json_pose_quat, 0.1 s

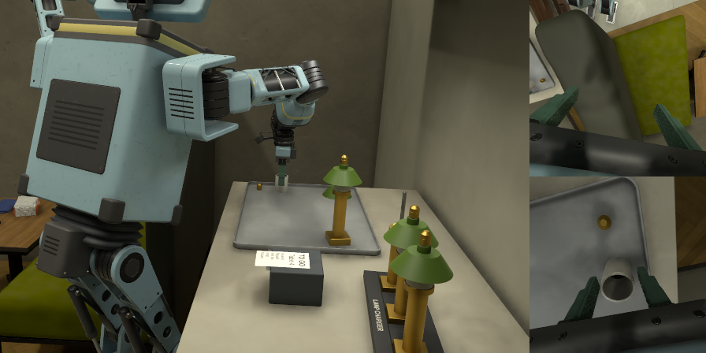R 561 -156 865, 0 0 -100, 86 50 0, 56. L 353 249 1213, 0 0 -100, 0 100 0, 110. Base. Camera -955 -1035 1382, 81 51 -28, 54 -84 4
{"right": {"position": [0.561, -0.156, 0.865], "rotation": [0.001, -0.499, -0.867, 0.000], "gripper": 0.056}, "left": {"position": [0.353, 0.249, 1.213], "rotation": [0.000, 0.000, 1.000, 0.000], "gripper": 0.110}, "base": [0.000, 0.000, 0.000]}

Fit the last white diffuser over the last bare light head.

{"right": {"position": [0.560, -0.156, 0.859]}, "left": {"position": [0.354, 0.249, 1.213]}}
